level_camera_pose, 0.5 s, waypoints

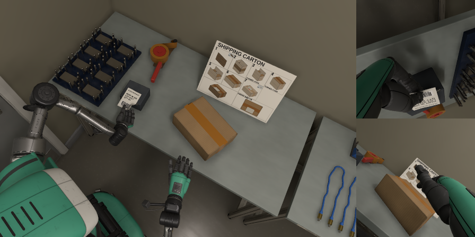R 89 1145 276, 16 79 60, 18 -62 77, 0, tips 55 104 75, 21 110 122, 4 111 124, -13 109 121, -32 103 103. L -173 1224 611, 8 0 100, 0 -100 0, 0, tips 14 -39 124, 21 -49 125, 4 -53 125, -12 -47 121, -28 -49 110. Base. Camera 2122, 7 91 42, 100 -8 0
R522786319516579560518438577000t500500500i500500500m500500500r500500500l500500500 L457806403508500600500400500000t500500500i500500500m500500500r500500500l500500500 B500500500

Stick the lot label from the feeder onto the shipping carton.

Rt501500500l499501499 L456804402t502489496i500502499m500502499
